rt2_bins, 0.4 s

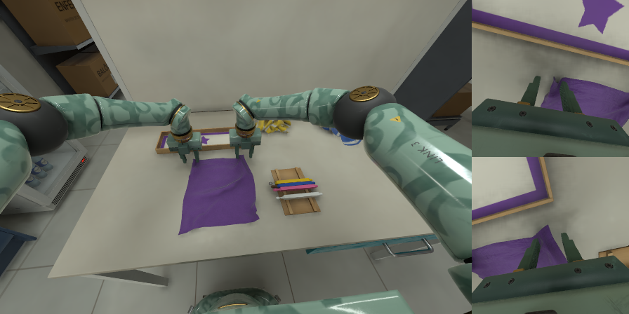R 597 -83 829, 0 0 -100, -3 -100 0, 43. L 597 131 825, 0 0 -100, 0 -100 0, 39. Base. Head -6 49. Camera 169 -8 1309, 66 -6 -75, -10 -100 0

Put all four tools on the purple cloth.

0 123 123 145 128 127 110 145 126 134 147 128 128 128 162 128 128 128 128 128
